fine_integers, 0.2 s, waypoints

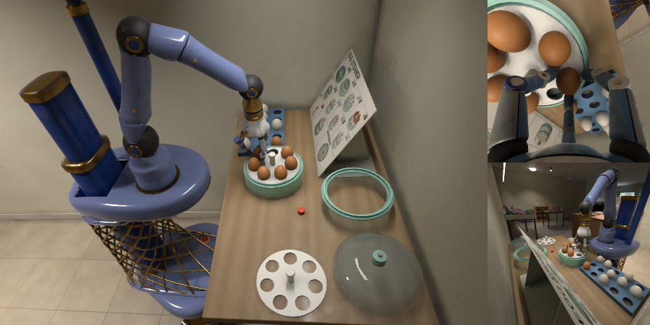R 417 91 91, -2 3 -100, -53 85 3, 45, tips 0 -31 147, 26 15 146, -27 15 147. Base. Camera 582 -702 780, -20 71 -67, 98 15 -13
41662,9133,9141,8609,-30091,-514,4523,0,-3072,14655,2639,1503,14626,-2657,1548,14683,0,0,0

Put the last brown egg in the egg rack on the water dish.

41706,9243,12497,8393,-30148,-469,4543,0,-3083,14653,2582,1507,14616,-2668,1573,14681,1,0,0
